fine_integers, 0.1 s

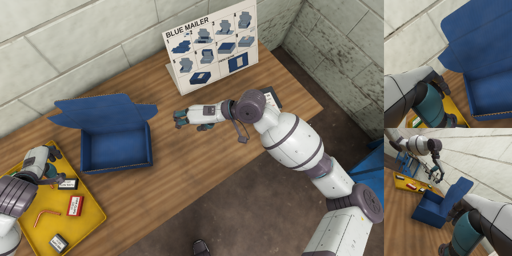R 609 -273 171, 17 30 -94, 47 81 34, 59, tips 21 18 153, 30 98 154, 6 98 154. L 666 207 172, 0 0 -100, -100 -3 0, 50, tips 21 -23 153, 30 -93 154, 6 -93 154. Base. Camera 340 -161 978, 30 -13 -94, -42 -91 0
60926,-27315,17141,7860,29037,5125,5921,2088,1833,15303,2975,9769,15433,559,9820,15421,66565,20721,17240,22537,-21847,-26,5003,2104,-2269,15308,2969,-9324,15447,580,-9300,15434,0,0,0

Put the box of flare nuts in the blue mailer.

60681,-27314,17290,7855,28984,5122,5906,2100,1890,15305,2972,9788,15434,564,9827,15416,66328,20729,17413,22566,-21874,39,5025,2117,-2259,15309,2963,-9353,15444,584,-9304,15429,-4448,4,-7
